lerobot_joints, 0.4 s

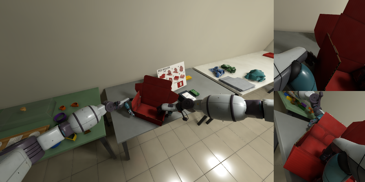R joints 95 59 -119 101 -50 12 113, 620 -226 817, 12 15 -98, 44 88 19, 39, tips 21 26 155, 31 85 158, 6 86 156. L joints 50 41 -60 93 79 -26 35, 679 15 835, -16 -78 -60, -99 17 4, 119, tips 21 22 147, 30 -138 148, 6 -139 150. Torso joints 532. Base. Head 0 42. Camera 157 0 1516, 74 0 -67, 0 -100 0
{"right_j1.pos": 94.6, "right_j2.pos": 59.3, "right_j3.pos": -119.1, "right_j4.pos": 100.7, "right_j5.pos": -49.6, "right_j6.pos": 12.1, "right_j7.pos": 113.4, "right_grip.pos": 33, "right_thumb_x.pos": 21.4, "right_thumb_y.pos": 25.9, "right_thumb_z.pos": 155.1, "right_index_x.pos": 31.5, "right_index_y.pos": 85.0, "right_index_z.pos": 157.5, "right_middle_x.pos": 5.9, "right_middle_y.pos": 86.4, "right_middle_z.pos": 156.4, "left_j1.pos": 50.0, "left_j2.pos": 40.7, "left_j3.pos": -59.8, "left_j4.pos": 92.5, "left_j5.pos": 78.7, "left_j6.pos": -25.6, "left_j7.pos": 35.1, "left_grip.pos": 100, "left_thumb_x.pos": 21.1, "left_thumb_y.pos": 22.0, "left_thumb_z.pos": 147.1, "left_index_x.pos": 29.7, "left_index_y.pos": -138.4, "left_index_z.pos": 148.2, "left_middle_x.pos": 5.8, "left_middle_y.pos": -139.1, "left_middle_z.pos": 149.8, "t1.pos": 532.5, "forward.pos": 0.0, "left.pos": 0.0, "turn_left.pos": 0.0, "pan.pos": -0.1, "tilt.pos": 42.1}

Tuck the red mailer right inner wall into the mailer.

{"right_j1.pos": 98.3, "right_j2.pos": 57.6, "right_j3.pos": -124.0, "right_j4.pos": 100.7, "right_j5.pos": -51.4, "right_j6.pos": 10.9, "right_j7.pos": 116.9, "right_grip.pos": 30, "right_thumb_x.pos": 21.6, "right_thumb_y.pos": 28.0, "right_thumb_z.pos": 154.9, "right_index_x.pos": 31.4, "right_index_y.pos": 84.3, "right_index_z.pos": 157.4, "right_middle_x.pos": 5.8, "right_middle_y.pos": 86.0, "right_middle_z.pos": 156.5, "left_j1.pos": 50.1, "left_j2.pos": 40.7, "left_j3.pos": -59.8, "left_j4.pos": 92.5, "left_j5.pos": 79.0, "left_j6.pos": -25.6, "left_j7.pos": 34.7, "left_grip.pos": 100, "left_thumb_x.pos": 21.0, "left_thumb_y.pos": 22.0, "left_thumb_z.pos": 147.1, "left_index_x.pos": 30.8, "left_index_y.pos": -137.6, "left_index_z.pos": 148.4, "left_middle_x.pos": 5.9, "left_middle_y.pos": -139.2, "left_middle_z.pos": 149.7, "t1.pos": 532.3, "forward.pos": 0.1, "left.pos": 0.0, "turn_left.pos": 0.0, "pan.pos": -0.1, "tilt.pos": 42.1}
